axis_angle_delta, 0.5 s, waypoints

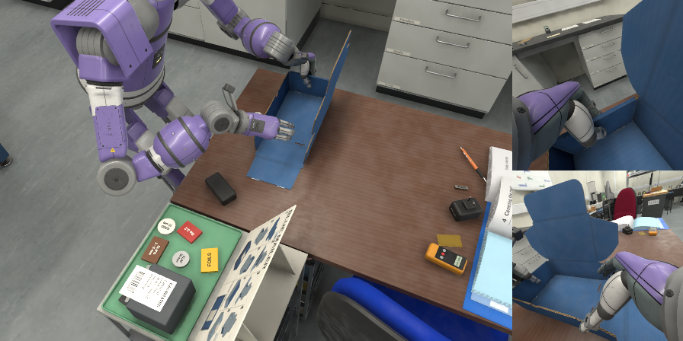R 402 13 848, -7 68 -73, 100 8 -1, 96, tips 15 -9 123, 21 103 125, 4 104 125, -13 103 122. L 419 290 792, 33 -6 -94, -5 -100 4, 4, tips 14 -26 122, 22 -45 124, 4 -44 124, -12 -44 120. Base. Camera 768 -765 1771, -29 52 -80, 90 44 -4

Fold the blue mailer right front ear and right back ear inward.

right position: 3.3 -5.8 -3.0; rotation: 1.00 0.04 0.00 15.0; gripper: 9.5; thumb: 0.0 -0.2 0.0; index: 0.0 0.3 -0.1; middle: 0.0 0.2 0.0; ring: 0.0 0.4 -0.1
left position: 0.0 -0.1 -0.3; rotation: 0.21 0.75 -0.63 0.2; gripper: 0.0; thumb: 0.1 -2.4 -0.8; index: -0.3 1.3 -0.6; middle: 0.1 0.8 -0.5; ring: 0.0 0.1 -0.1
base: 0.0 -0.1 0.1
